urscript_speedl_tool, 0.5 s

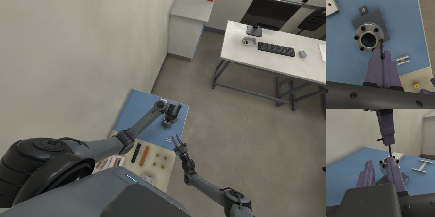R 88 832 68, -41 0 91, 91 0 41, 24. L 57 827 194, 0 100 0, 63 0 -78, 4. Base. Camera 1013, 0 94 33, 100 0 0

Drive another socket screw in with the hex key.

speedl(in_tool([0.000, 0.000, 0.000, 0.00, 0.00, 0.00]), a=5) # right
rq_move(191) # right
speedl(in_tool([-0.002, 0.000, -0.010, 0.00, 0.00, -1.87]), a=5) # left
rq_move(255) # left
set_base([0.000, 0.000, 0.000])
